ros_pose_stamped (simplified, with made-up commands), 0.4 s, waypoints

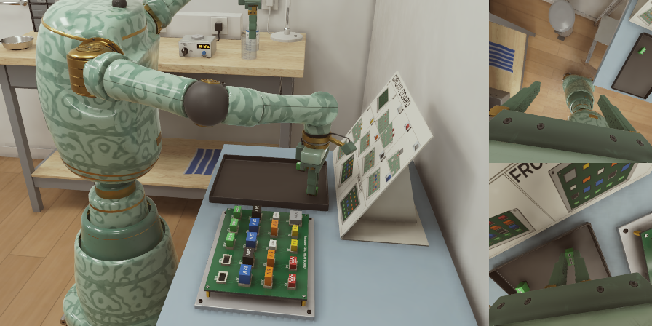R 593 -246 34, 0 -1 -100, -31 -95 1, 14. L 428 211 317, 0 0 -100, 0 -100 0, 110. Base. Camera 461 -1265 654, -3 88 -48, 100 4 0
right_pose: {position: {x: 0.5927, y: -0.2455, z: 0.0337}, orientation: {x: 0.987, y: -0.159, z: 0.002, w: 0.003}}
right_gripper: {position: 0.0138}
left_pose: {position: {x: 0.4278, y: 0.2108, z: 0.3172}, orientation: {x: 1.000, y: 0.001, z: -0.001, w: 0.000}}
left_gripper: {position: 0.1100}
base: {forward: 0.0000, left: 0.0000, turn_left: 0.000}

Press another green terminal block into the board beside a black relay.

right_pose: {position: {x: 0.5374, y: -0.3287, z: 0.0783}, orientation: {x: 0.930, y: -0.368, z: 0.002, w: 0.000}}
right_gripper: {position: 0.0000}
left_pose: {position: {x: 0.4275, y: 0.2107, z: 0.3174}, orientation: {x: 1.000, y: 0.000, z: 0.000, w: 0.000}}
base: {forward: 0.0000, left: 0.0002, turn_left: 0.000}
